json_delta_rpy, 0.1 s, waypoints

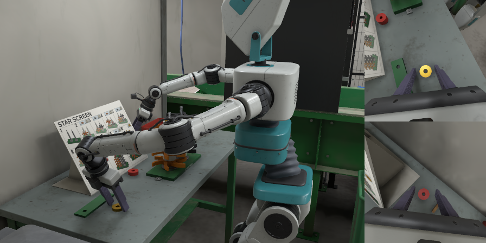R 713 -143 63, 43 25 -87, 50 -87 0, 68. L 463 395 18, -11 -41 -91, -97 26 0, 63. Base. Camera -137 1348 630, 34 -90 -27, -93 -36 1

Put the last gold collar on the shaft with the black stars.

{"right": {"position": {"x": 0.3, "y": 0.7, "z": -1.1}}, "left": {"position": {"x": -0.6, "y": 0.2, "z": 0.0}, "grip": 0.18}, "base": {"forward": 0.5, "left": 0.0, "turn_left": 0.0}}
